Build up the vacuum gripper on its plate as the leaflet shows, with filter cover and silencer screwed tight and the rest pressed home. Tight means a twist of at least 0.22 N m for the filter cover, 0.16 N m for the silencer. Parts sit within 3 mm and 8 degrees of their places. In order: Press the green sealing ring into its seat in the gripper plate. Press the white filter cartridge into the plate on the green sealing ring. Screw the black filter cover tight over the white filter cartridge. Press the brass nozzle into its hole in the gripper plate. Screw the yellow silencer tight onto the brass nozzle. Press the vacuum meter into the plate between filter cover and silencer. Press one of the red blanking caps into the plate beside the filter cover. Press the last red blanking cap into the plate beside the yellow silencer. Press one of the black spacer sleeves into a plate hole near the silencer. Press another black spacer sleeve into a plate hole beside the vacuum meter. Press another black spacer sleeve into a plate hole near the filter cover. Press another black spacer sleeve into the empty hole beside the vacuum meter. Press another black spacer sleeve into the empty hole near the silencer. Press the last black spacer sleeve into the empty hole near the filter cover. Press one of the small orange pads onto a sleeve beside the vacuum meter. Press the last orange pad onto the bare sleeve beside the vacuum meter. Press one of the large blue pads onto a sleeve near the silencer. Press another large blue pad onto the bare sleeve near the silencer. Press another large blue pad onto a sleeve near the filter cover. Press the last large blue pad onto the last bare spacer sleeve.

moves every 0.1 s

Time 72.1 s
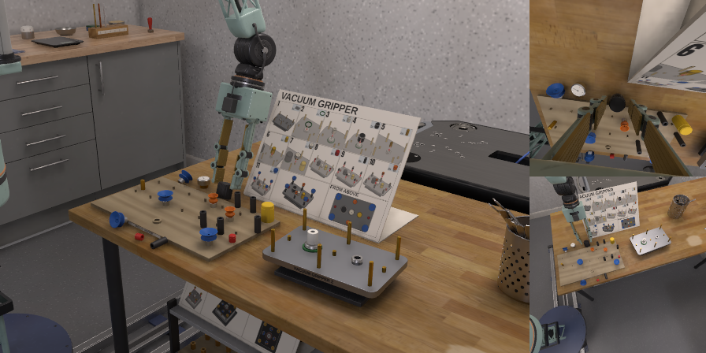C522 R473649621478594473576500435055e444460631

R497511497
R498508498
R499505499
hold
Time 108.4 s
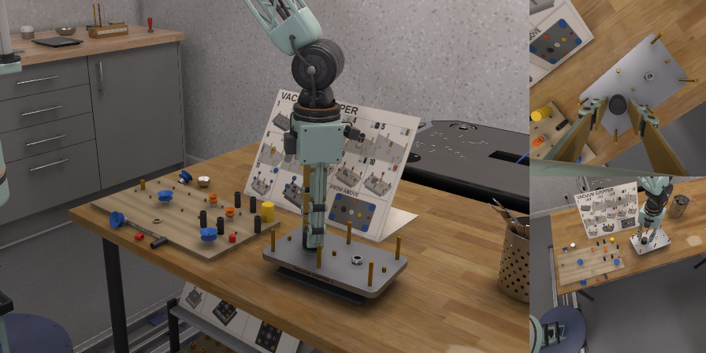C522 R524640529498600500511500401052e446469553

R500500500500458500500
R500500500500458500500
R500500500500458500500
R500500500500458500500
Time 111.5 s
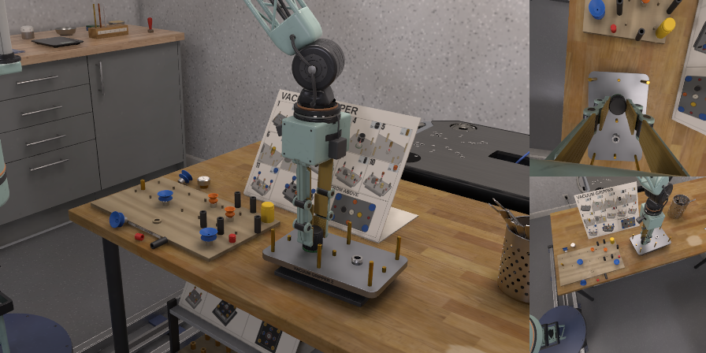C522 R524639530502600498570500571039e446469553

R500501500500538500500
R500501500500538500500
R500501500500538500500
R500501500500537500500
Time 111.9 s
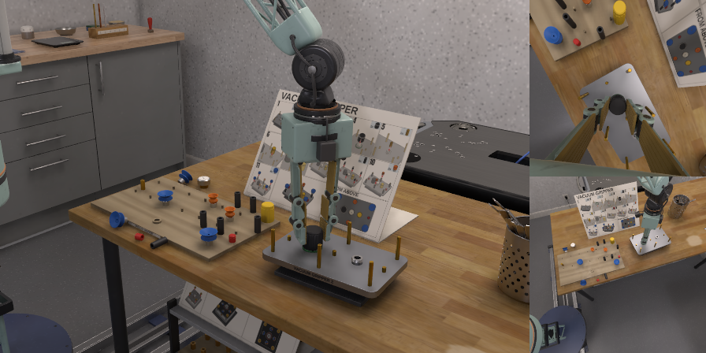C522 R524640530501600498595500530039e446469553

R500501500500537500500
R500501500500538500500
R500501500500538500500
R500502500500538500500
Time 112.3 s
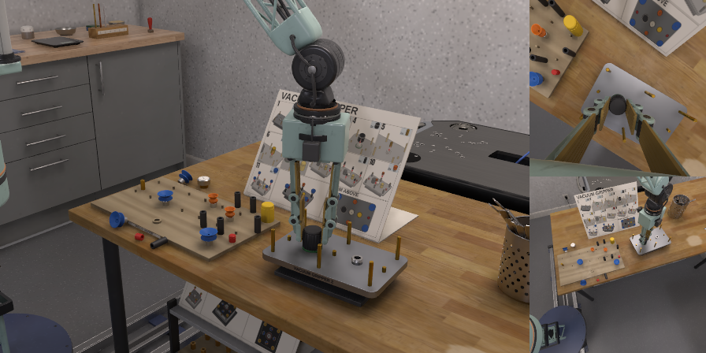C522 R524640530499600498595500470039e446469553

R500502500500538500500
R500502500500538500500
R500502500500536500500
R500502500500524500500
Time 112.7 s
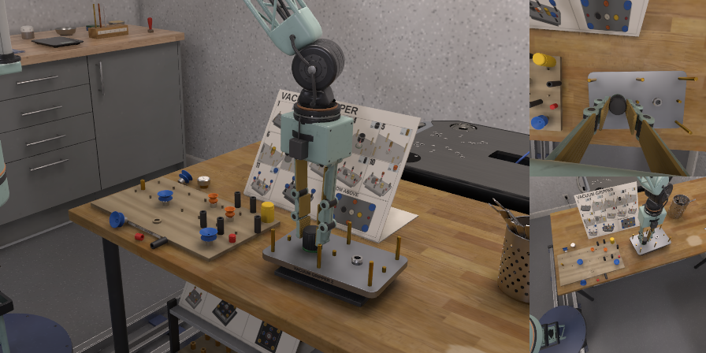C522 R524640530498600498567500426039e446469553

hold
hold
hold
R500502500500505500500
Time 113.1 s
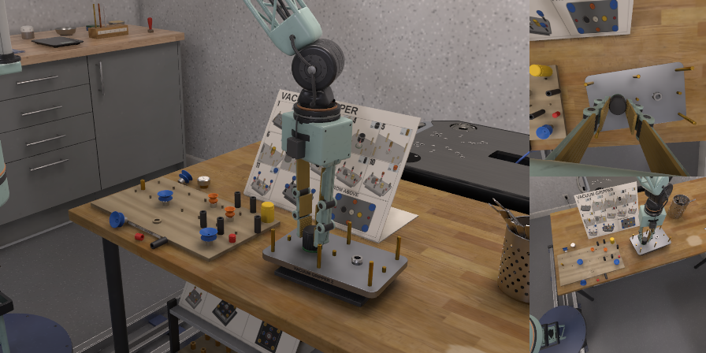C522 R524640530498600499561500421039e446469553

R500502500500510500500
R500502500500512500500
R500502500500511500500
R500501500500507500500
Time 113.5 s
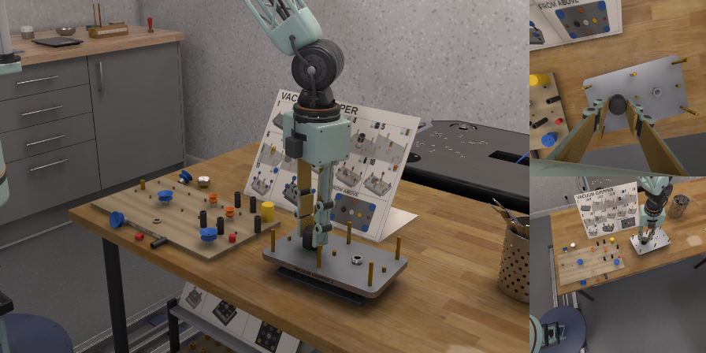C522 R524640529498600499550500414040e446469553

R500501500500504500500
hold
hold
R500500500
R500499500500501500515
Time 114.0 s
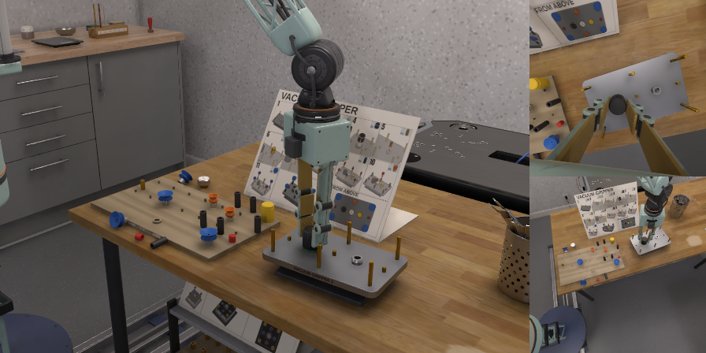C522 R524640529498600499548500412040e446469553

R500499500500501500514
hold
hold
R500500500500500500500
R500499500
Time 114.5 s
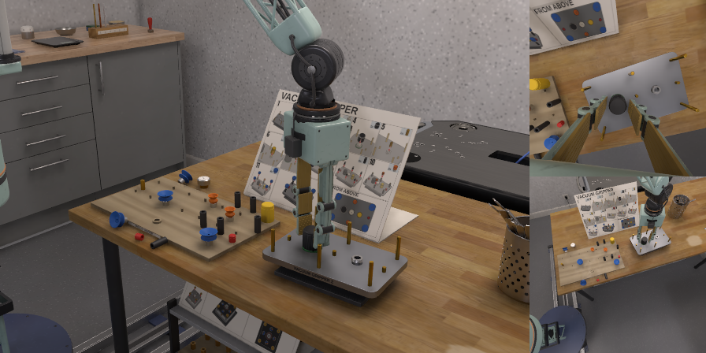C522 R524639529498600499547500412054e446469553

R500496500
R500492500
R500488500
R500484500
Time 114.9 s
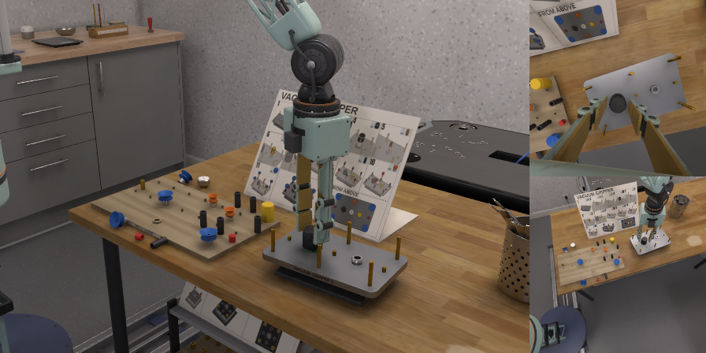C522 R524637529498600499547500412054e445467554

R501480500
R500482500
R500487500
R500494500
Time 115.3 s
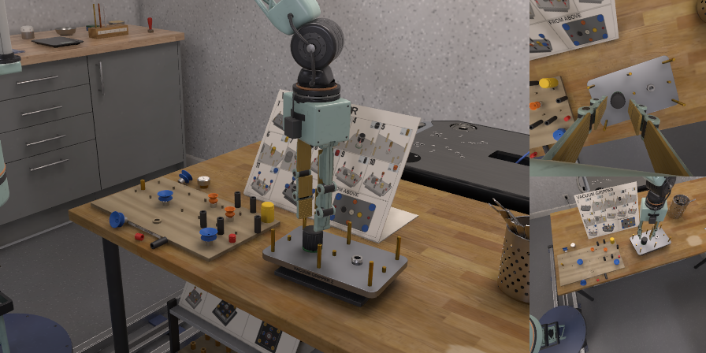C522 R524630529498600499547500412054e443462554

hold
hold
hold
R499496501
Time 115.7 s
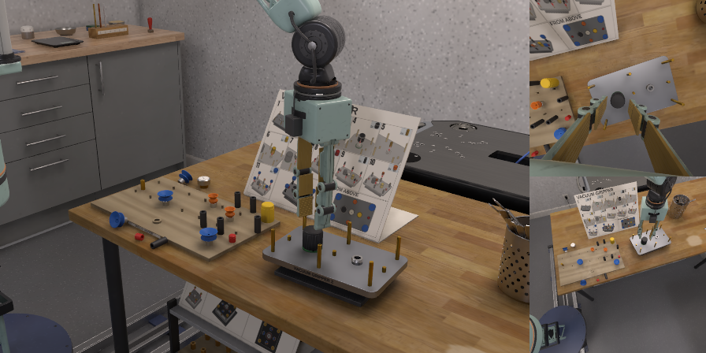C522 R524629529498600499547500412054e443462554

R497491503500501500500
R490486509500503500500
R482484517500505500503
R472487526500508500503
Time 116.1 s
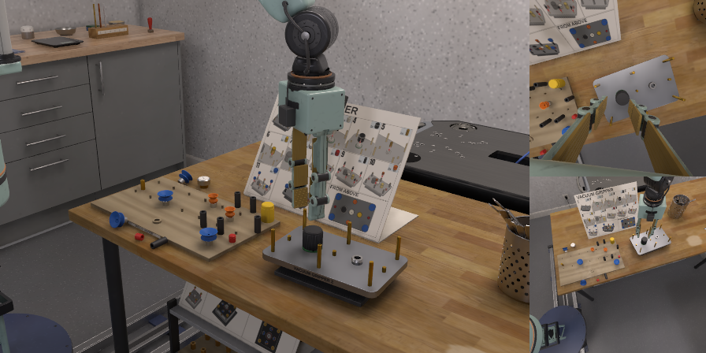C522 R520624533498600499544500410056e440455557

R466490531500511501494
R463496534501512501500
R462499535501512502490
R461501536501512502500
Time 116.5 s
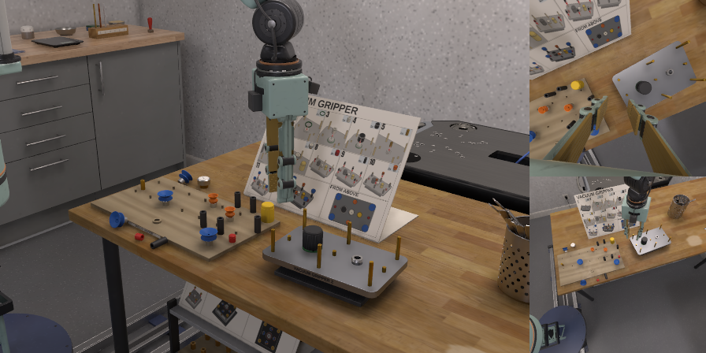C522 R507622545500600499531499405049e434443564

R462502536501512502500
R461503536501512502500
R461502536501513502495
R461502536501513502500
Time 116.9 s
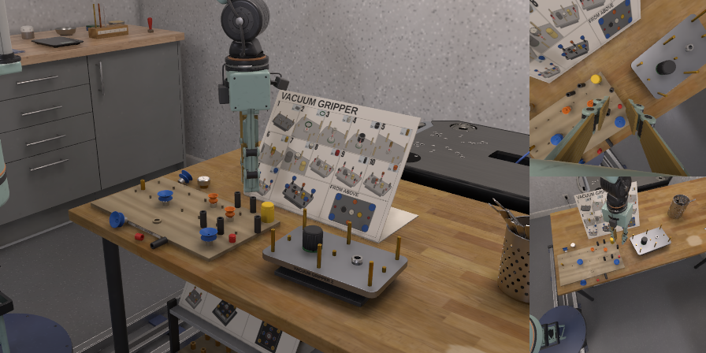C522 R489623561499600499511499401042e431435573

R462502536501512502497
R461503536501512502500
R462503536501512502497
R462502535502512502500
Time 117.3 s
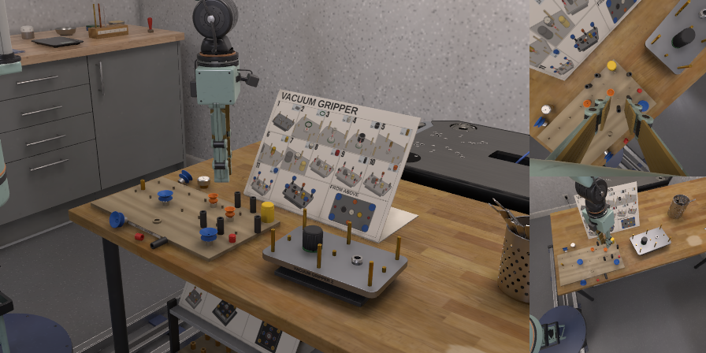C522 R473624576499600499493499400037e428429582

R462502535502512502500
R461503535501512502500
R461502536501512502495
R461503536501513502500
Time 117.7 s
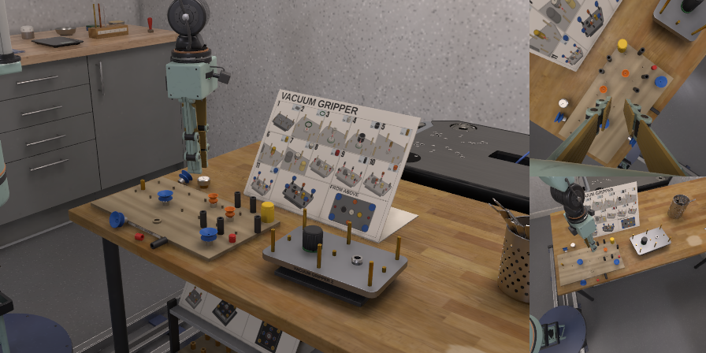C522 R457625590499600500475500403031e426425592

R461503535501513501500
R461503535501512501497
R462502534501512502495
R465502532500511502500
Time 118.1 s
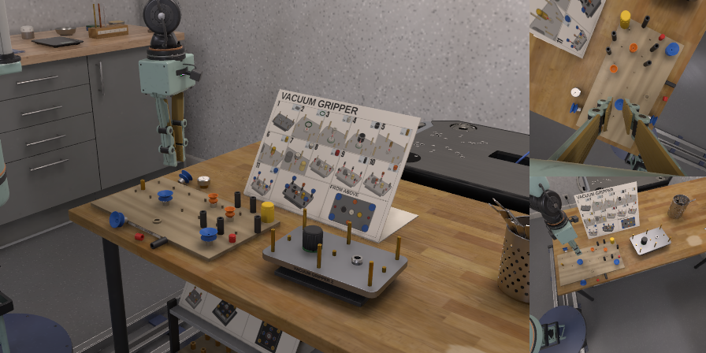C522 R440626605499600501458501409027e424424604

R469501530500510502500
R470502529500509502500
R470504532501509501500
R470509532501507501500
